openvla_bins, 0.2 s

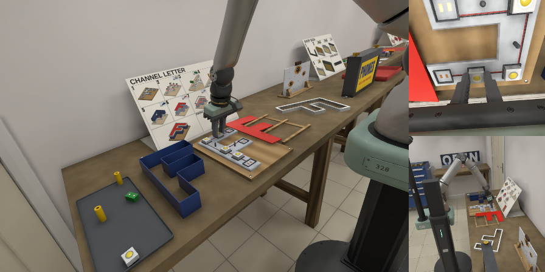R 53 -16 758, -1 81 59, -78 36 -51, 23. Camera 1148, -12 -89 -44

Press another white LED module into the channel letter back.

128 128 128 129 128 128 88
